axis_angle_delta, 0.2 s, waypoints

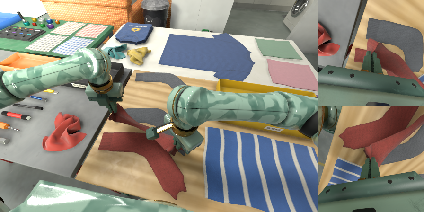R 312 -18 977, 1 0 -100, 73 68 1, 3. L 412 246 975, 0 0 -100, 16 -99 0, 5. Base. Head 10 52. Camera 127 13 1405, 61 11 -79, 17 -99 0

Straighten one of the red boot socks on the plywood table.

right position: -1.3 0.1 -1.0; rotation: -0.02 1.00 0.07 0.2; gripper: 0.0
left position: -1.4 0.1 -1.0; rotation: -0.38 0.89 0.26 0.1; gripper: 0.6
base: 0.0 0.0 0.0
